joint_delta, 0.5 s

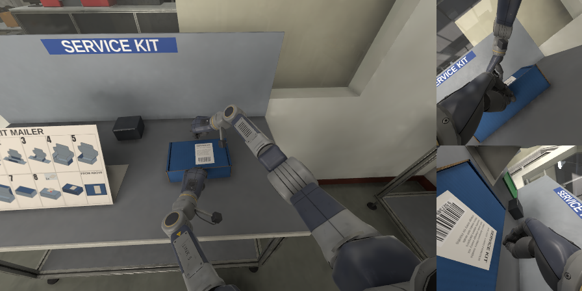R joints -5 68 -39 24 81 -51 -90, 715 59 936, 42 17 -89, 7 97 21, 0, tips 14 50 121, 22 52 126, 4 51 124, -12 51 121, -28 53 109. L joints -90 59 126 101 -129 42 67, 514 35 901, 65 -15 -74, -72 16 -67, 0, tips 14 -57 118, 22 -46 123, 3 -49 124, -12 -49 121, -27 -53 110. Torso joints 609. Base. Camera 115 -5 1473, 71 -3 -71, -5 -100 0

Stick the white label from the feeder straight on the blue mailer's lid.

R475586506396503330606500t506525485i497481491m501493496r500500500 L502500499499497501502500t506483490i498514493m502507495r499498500l500500500 B500500500
